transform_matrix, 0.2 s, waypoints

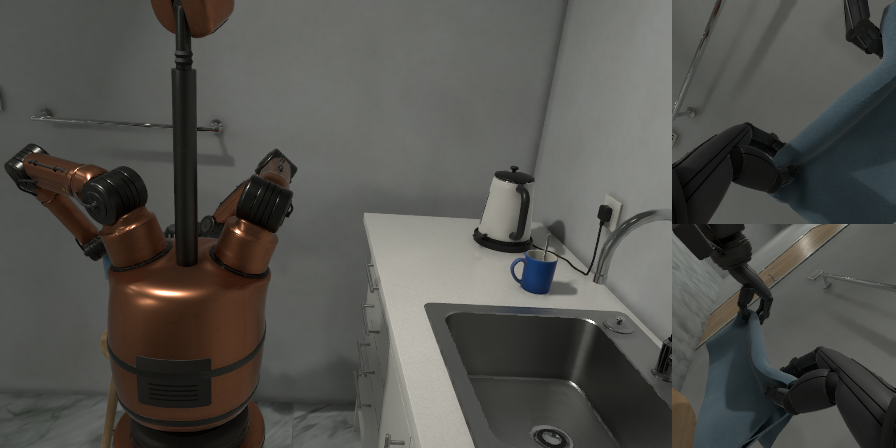R 522 166 782, 27 42 -87, 46 73 50, 5, tips 18 33 103, 18 51 106, 4 49 105, -11 45 103. L 508 337 780, 60 10 -80, -79 -12 -61, 6, tips 11 -33 103, 18 -51 105, 3 -51 105, -10 -47 103. Camera -1311 -255 1590, 93 -6 -35, -4 -100 7
right matrix: -0.843 0.462 0.274 0.522 0.537 0.733 0.418 0.166 -0.007 0.499 -0.866 0.782; gripper: 0.005; thumb: 0.018 0.033 0.103; index: 0.018 0.051 0.106; middle: 0.004 0.049 0.105; ring: -0.011 0.045 0.103
left matrix: 0.157 -0.785 0.599 0.508 -0.988 -0.124 0.097 0.337 -0.002 -0.606 -0.795 0.780; gripper: 0.006; thumb: 0.011 -0.033 0.103; index: 0.018 -0.051 0.105; middle: 0.003 -0.051 0.105; ring: -0.010 -0.047 0.103

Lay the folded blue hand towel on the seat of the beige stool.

right matrix: -0.843 0.463 0.273 0.521 0.537 0.733 0.418 0.165 -0.007 0.499 -0.867 0.765; gripper: 0.000; thumb: 0.014 0.045 0.099; index: 0.017 0.040 0.102; middle: 0.003 0.047 0.103
left matrix: 0.158 -0.785 0.599 0.508 -0.987 -0.125 0.097 0.337 -0.002 -0.607 -0.795 0.762; gripper: 0.000; thumb: 0.015 -0.046 0.098; index: 0.017 -0.041 0.101; middle: 0.003 -0.046 0.103; ring: -0.010 -0.045 0.102
